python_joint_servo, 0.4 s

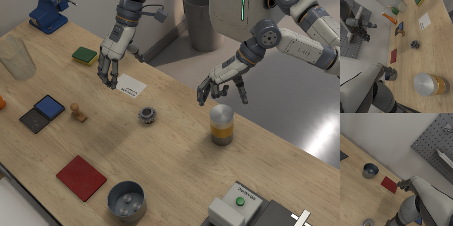R joints 102 23 -74 86 -113 93 -121, 529 -47 311, 0 0 -100, 100 0 0, 96, tips 15 -12 123, 21 106 124, 4 106 125, -13 107 122, -28 104 102. L joints 52 68 -31 133 76 -79 -6, 403 188 224, 31 21 -93, -57 82 0, 96, tips 15 12 123, 23 -104 125, 6 -106 126, -10 -41 66, -21 -40 59. Torso joints 648. Camera 908 556 995, -39 -47 -79, -65 75 -12
right.servo_j([1.789, 0.405, -1.298, 1.494, -1.969, 1.629, -2.119])
right.gripper.move(0.096)
right.move_thumb(0.015, -0.012, 0.123)
right.move_index(0.021, 0.106, 0.124)
right.move_middle(0.004, 0.106, 0.125)
right.move_ring(-0.013, 0.107, 0.122)
right.move_little(-0.028, 0.104, 0.102)
left.servo_j([0.913, 1.181, -0.539, 2.317, 1.321, -1.378, -0.107])
left.gripper.move(0.096)
left.move_thumb(0.015, 0.012, 0.123)
left.move_index(0.023, -0.104, 0.125)
left.move_middle(0.006, -0.106, 0.126)
left.move_ring(-0.010, -0.041, 0.066)
left.move_little(-0.021, -0.040, 0.059)
torso.move(0.648)

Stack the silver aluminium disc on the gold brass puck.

left.servo_j([0.960, 1.178, -0.517, 2.193, 1.387, -1.401, -0.223])
left.move_thumb(0.015, 0.013, 0.123)
left.move_index(0.024, -0.106, 0.125)
left.move_middle(0.006, -0.107, 0.126)
left.move_ring(-0.010, -0.040, 0.065)
